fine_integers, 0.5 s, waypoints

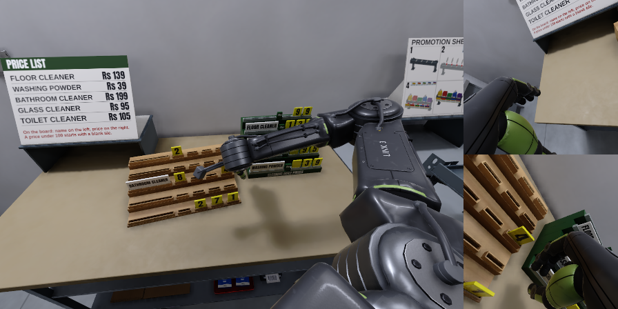R 434 -339 114, -7 -33 -94, 92 -38 6, 17, tips 15 31 125, 24 63 126, 6 63 125, -10 40 66, -22 39 59. L 450 276 335, 0 0 -100, -100 0 0, 96, tips 15 12 123, 21 -106 124, 4 -106 125, -13 -107 122, -28 -104 102. Base. Head -36 40. Camera 91 -50 569, 62 -45 -64, -59 -81 0
43411,-33874,11425,23951,15904,-3619,1698,1468,3067,12462,2373,6262,12550,641,6268,12526,-992,4044,6584,-2151,3892,5944,45049,27567,33513,22201,-22197,-21,9600,1506,1200,12308,2108,-10565,12424,400,-10618,12530,-1252,-10691,12154,-2812,-10437,10222,0,0,0,-6250,6984

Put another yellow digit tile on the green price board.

41643,-28900,8480,23870,16168,-3702,1728,1468,3050,12465,2339,6316,12524,639,6237,12520,-993,4044,6598,-2129,3895,5949,45032,27598,33495,22207,-22200,-9,9600,1506,1200,12308,2108,-10565,12424,400,-10618,12530,-1252,-10691,12154,-2812,-10436,10222,-11,-4,-1,-6246,6984
